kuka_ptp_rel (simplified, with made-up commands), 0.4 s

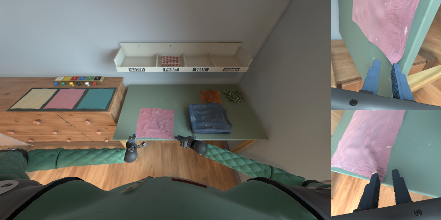R joints 5 50 -58 118 -1 -23 66, 501 -101 792, 58 61 -54, 45 -79 -42, 22. L joints 30 55 -93 122 -29 -79 13, 502 247 793, 82 14 -55, -56 0 -83, 20. Torso joints 870. Base. Head 0 52. Camera 133 1 1622, 61 0 -79, 0 -100 0

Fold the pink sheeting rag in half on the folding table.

R: PTP_REL {A1 0.54, A2 1.95, A3 -1.67, A4 3.18, A5 -2.33, A6 -5.06, A7 -3.73}
L: PTP_REL {A1 0.08, A2 1.41, A3 -1.42, A4 2.30, A5 -0.35, A6 0.54, A7 0.66}
SET_torso({t1 -1.2})
